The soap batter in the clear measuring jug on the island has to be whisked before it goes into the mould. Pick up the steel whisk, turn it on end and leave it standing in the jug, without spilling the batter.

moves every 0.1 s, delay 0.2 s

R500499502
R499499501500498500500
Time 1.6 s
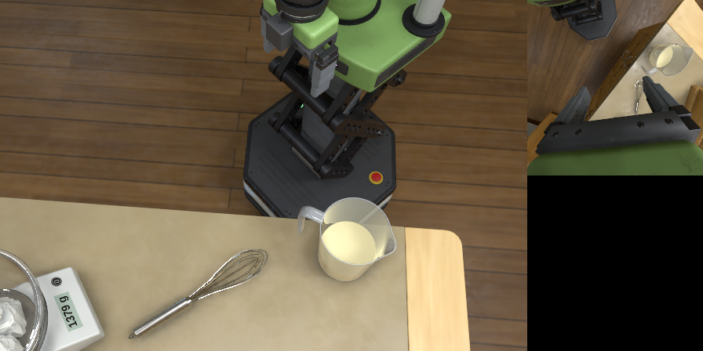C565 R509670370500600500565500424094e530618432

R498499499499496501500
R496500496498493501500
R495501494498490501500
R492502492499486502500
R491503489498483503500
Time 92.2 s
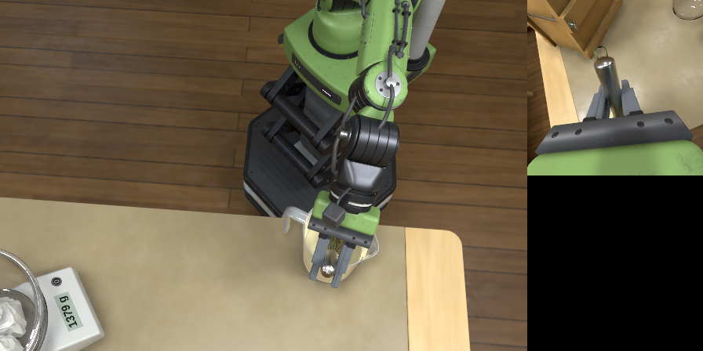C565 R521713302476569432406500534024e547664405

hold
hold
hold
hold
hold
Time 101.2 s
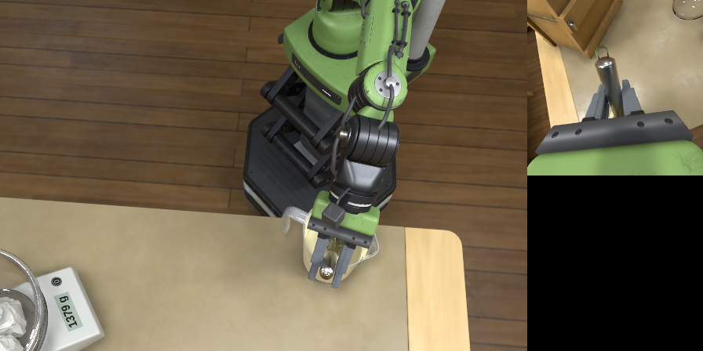C565 R521713302476569432406500534026e547664405

hold
R500498502500500500500
R500499502500500500496
R500499501
R501498501500500500503
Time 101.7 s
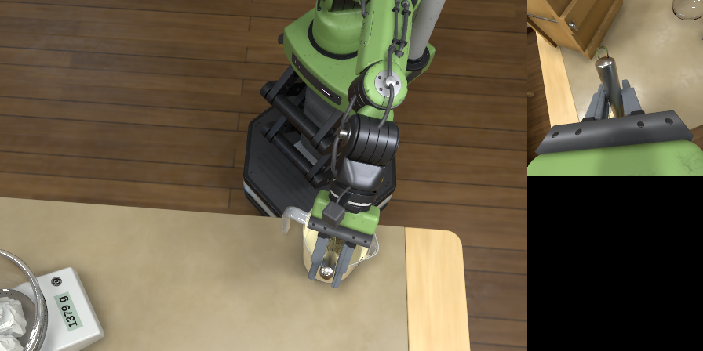C565 R521713302476569432406501534026e547663406

hold
hold
hold
hold
hold
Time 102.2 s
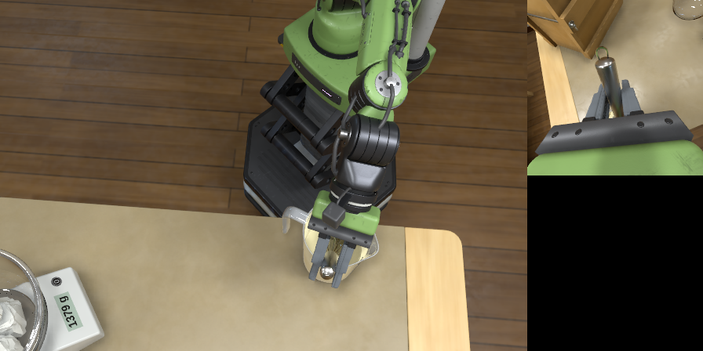C565 R521713302476569432406501534026e547664405

hold
hold
hold
hold
R500499502
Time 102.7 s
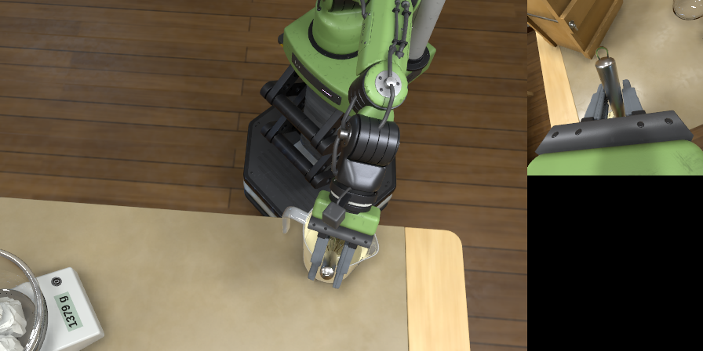C565 R521713302476569432406501534028e547664405

hold
hold
hold
hold
hold
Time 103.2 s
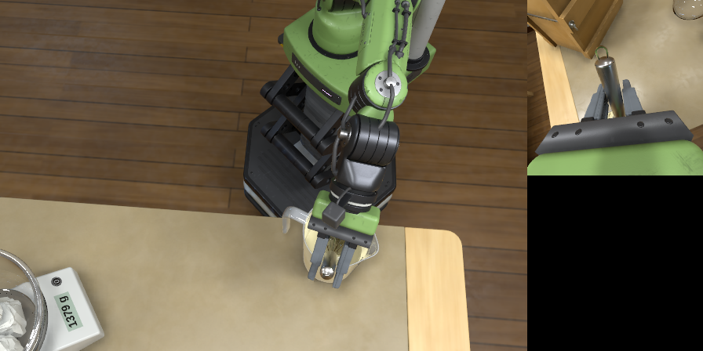C565 R521713302476569432406501534028e547664406

hold
hold
hold
hold
hold
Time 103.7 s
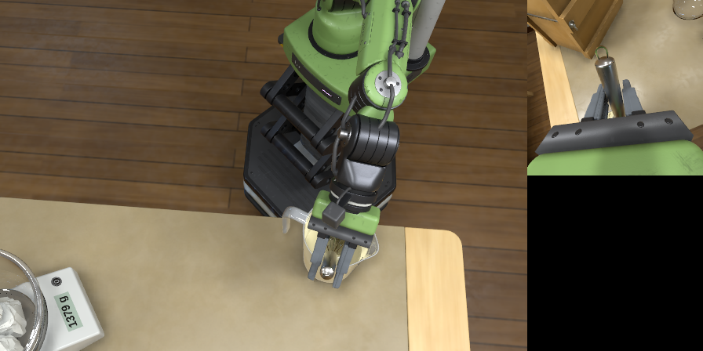C565 R521713302476569432406501534028e547664406

hold
hold
hold
hold
hold
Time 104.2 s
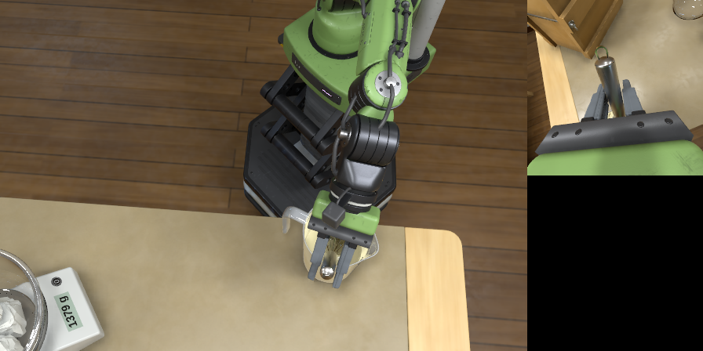C565 R521713302476569432406501534028e547664406

hold
hold
hold
hold
hold
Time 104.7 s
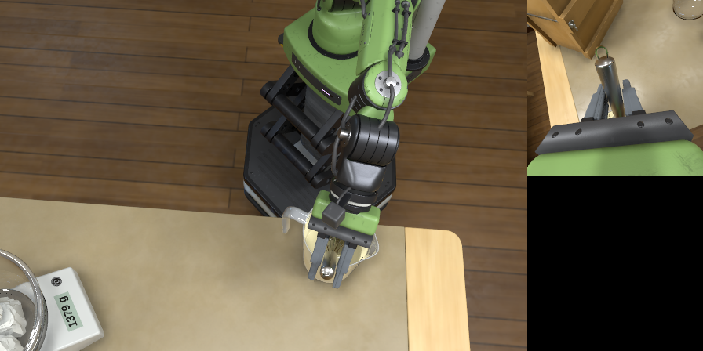C565 R521713302476569432406501534028e547664406

hold
hold
R500498501500500500512
hold
hold
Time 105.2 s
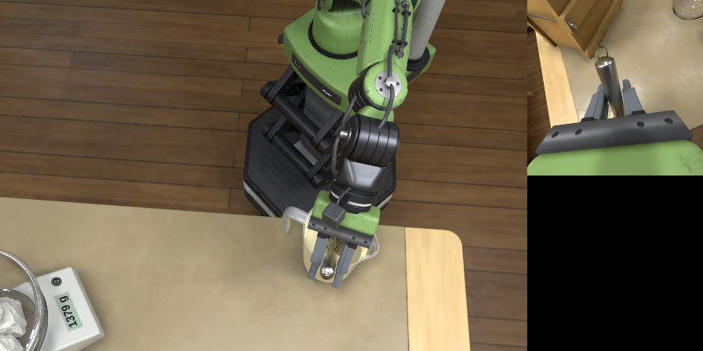C565 R521713302476569432406501534028e547664406

hold
hold
hold
R500498502
R500498503
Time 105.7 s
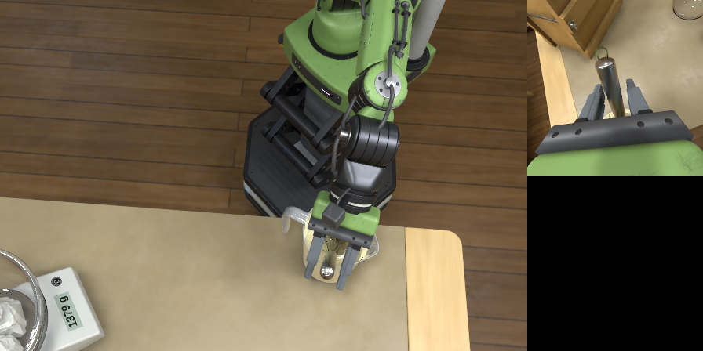C565 R521713302476569432406501534040e547664405

R500497504
hold
R501497503
R501497503
R501496504
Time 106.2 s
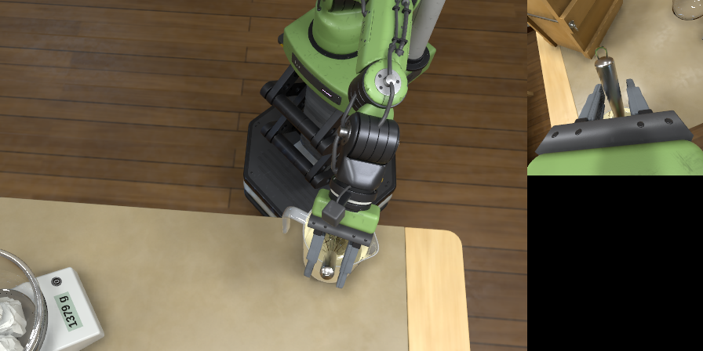C565 R521712302476569432406501534040e547663406

R501496505
R501495505
R500495504
R501495504
R501495504
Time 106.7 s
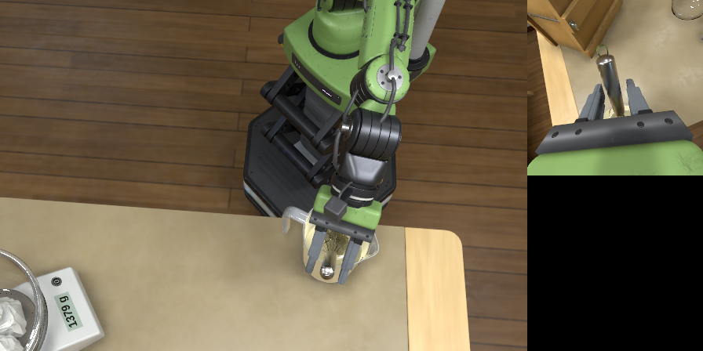C565 R521711304476569432406501534040e547662407

R502495505
R501496505
R501496505
R501496504
R501495504
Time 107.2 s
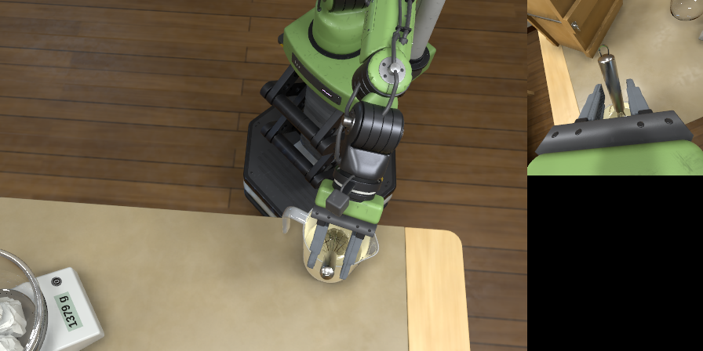C565 R522709305476569432406501534040e548660409

R501495504
R500495504
R500496504
R501496505
R502496505
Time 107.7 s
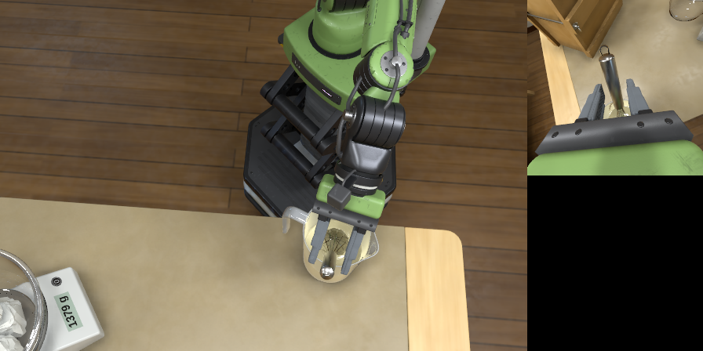C565 R522708306476569432406501534040e548659410

R501496504
R501496504
R501496504
R501496504
R501496504
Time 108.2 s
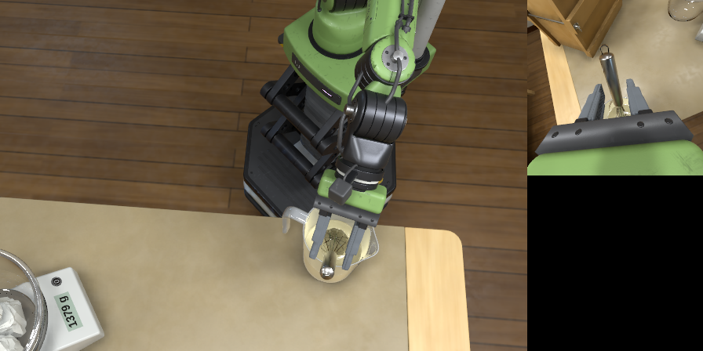C565 R522707308476569432406501534040e548658412

R502495504
R502495504
R501495505
R501496505
R501496505
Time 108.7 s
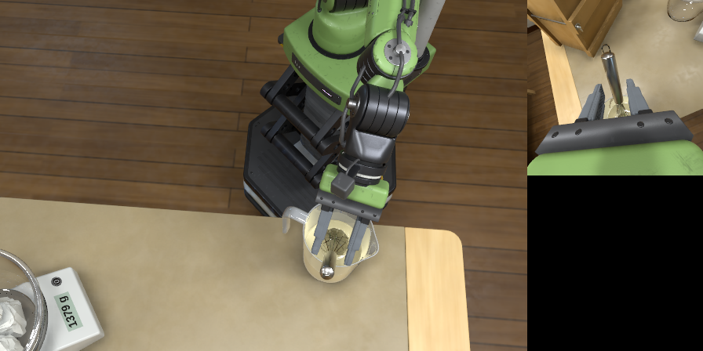C565 R523705309476569432406501534040e549657413

R501496504
hold
hold
R500497503
R501496504
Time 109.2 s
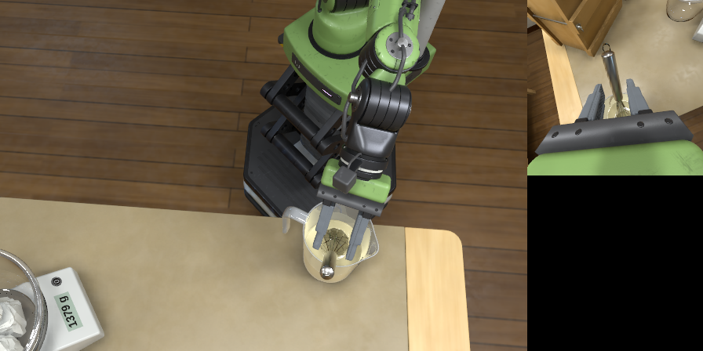C565 R524704311476569432406501534040e549656415

R501495505
R501495505
R501495506
R501495506
R501494506
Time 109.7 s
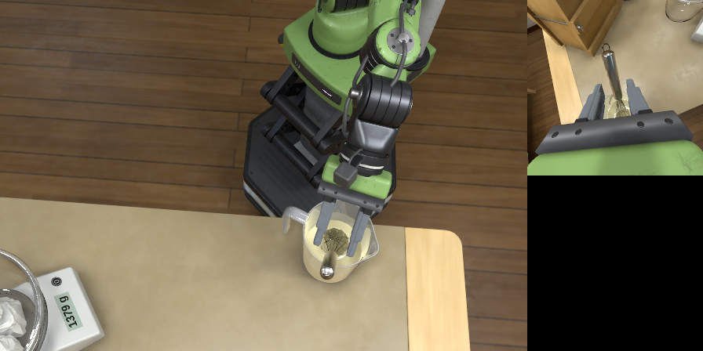C565 R524702312476569432406501534040e549655416

R502494506
R503493507
R503492507
R503492508
R503491509
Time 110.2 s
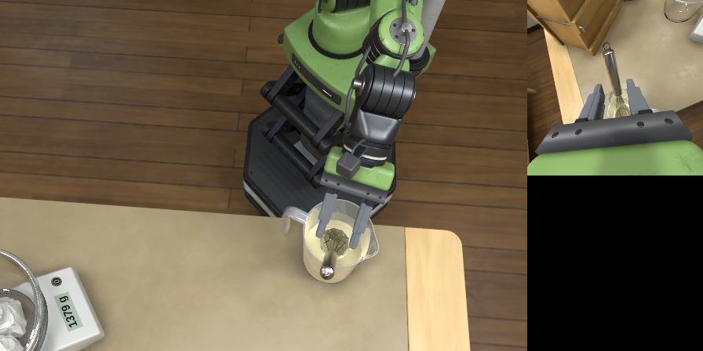C565 R525700314476569432406501534040e550653419

R503490511
R503489512500500500540
R504488513500500500540
R505487514500500500540
R505486515500500500540
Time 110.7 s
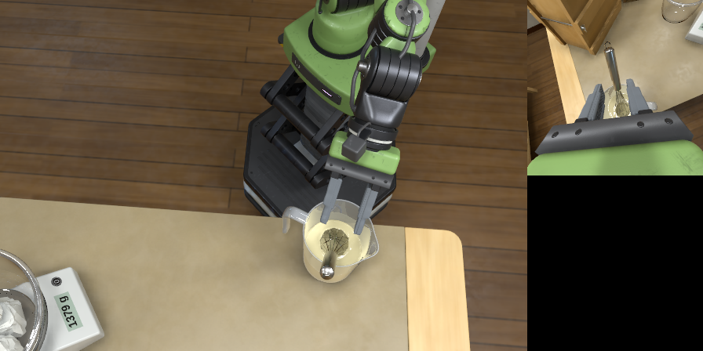C565 R526696319476569432406501534040e550650423

R506486515500500500540
R505485514500500500540
R504486512500500500528
R503489511
R503490509
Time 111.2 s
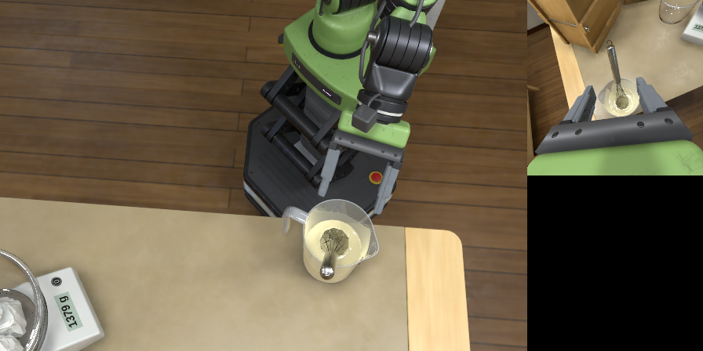C565 R529689326476569432406501533080e550647431

R502492507
R501494505
hold
hold
hold
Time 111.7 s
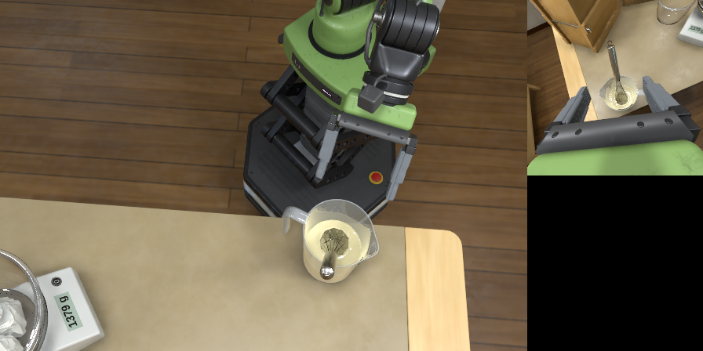C565 R530685329476569432406501534093e550645434

hold
hold
hold
hold
hold
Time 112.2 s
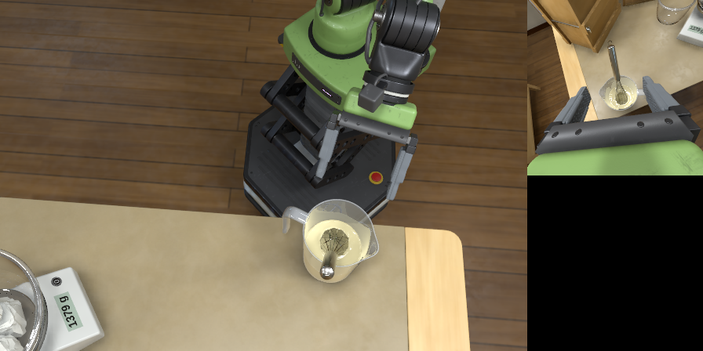C565 R530685329476569432406501534093e550645434

hold
hold
hold
hold
hold
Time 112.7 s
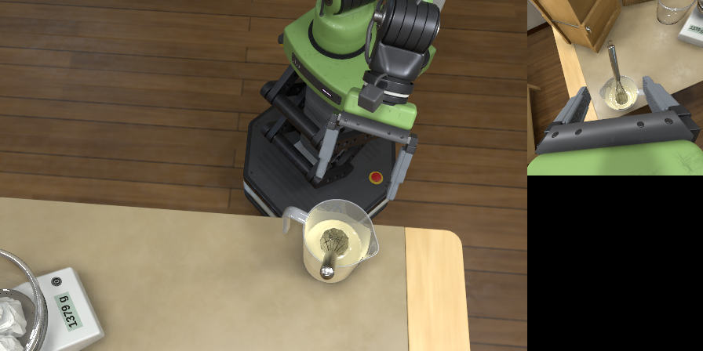C565 R530685329476569432406501534093e550645434

hold
hold
hold
hold
hold
